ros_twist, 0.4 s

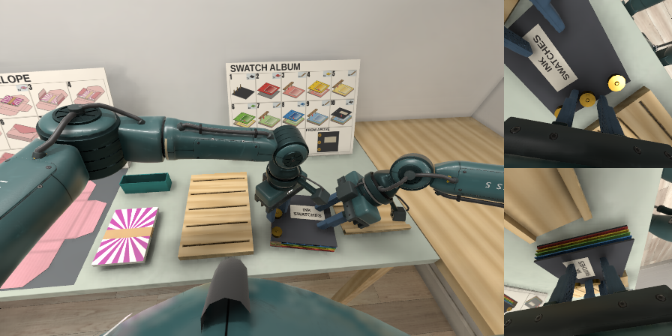R 375 -201 44, 11 57 -81, -98 19 0, 40. L 396 -94 43, 0 0 -100, -55 83 0, 32. Base. Head -5 45. Camera 110 -6 490, 70 -6 -71, -8 -100 0

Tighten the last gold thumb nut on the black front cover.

right_twist: {linear: {x: 0.000, y: 0.000, z: 0.000}, angular: {x: 0.00, y: 0.00, z: 0.00}}
right_gripper: {position: 0.040}
left_twist: {linear: {x: 0.001, y: 0.000, z: -0.001}, angular: {x: -0.01, y: 0.00, z: 1.36}}
left_gripper: {position: 0.000}
cmd_vel: {linear: {x: 0.000, y: 0.000}, angular: {z: 0.000}}
head: {pan: 0.00, tilt: 0.00}
